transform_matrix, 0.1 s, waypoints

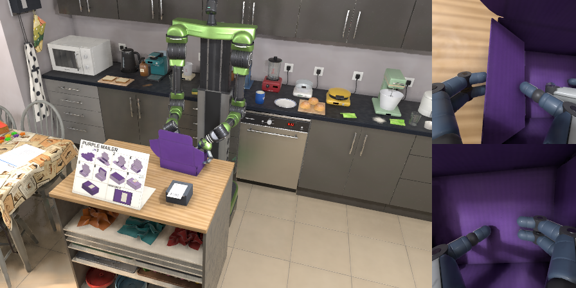R 522 -47 5, 21 0 -98, -6 -100 -2, 40, tips 0 -29 130, 12 28 131, -12 28 130. L 533 94 47, 54 -14 -83, -12 -99 9, 48, tips 0 33 130, 12 -32 131, -12 -32 131. Base. Camera 2192 637 1249, -82 -22 -52, -28 96 4
right matrix: 0.976 -0.060 0.208 0.522 -0.062 -0.998 0.004 -0.047 0.207 -0.017 -0.978 0.005; gripper: 0.040; thumb: 0.000 -0.029 0.130; index: 0.012 0.028 0.131; middle: -0.012 0.028 0.130
left matrix: 0.833 -0.116 0.540 0.533 -0.048 -0.989 -0.138 0.094 0.550 0.089 -0.830 0.047; gripper: 0.048; thumb: 0.000 0.033 0.130; index: 0.012 -0.032 0.131; middle: -0.012 -0.032 0.131
base: 0.000 0.000 0.000

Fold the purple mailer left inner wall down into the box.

right matrix: 0.977 -0.051 0.207 0.520 -0.056 -0.998 0.018 -0.048 0.206 -0.029 -0.978 -0.007; gripper: 0.046; middle: -0.012 0.041 0.139
left matrix: 0.818 -0.086 0.568 0.535 -0.051 -0.996 -0.078 0.094 0.573 0.034 -0.819 0.042; thumb: 0.000 0.033 0.129; index: 0.012 -0.033 0.131
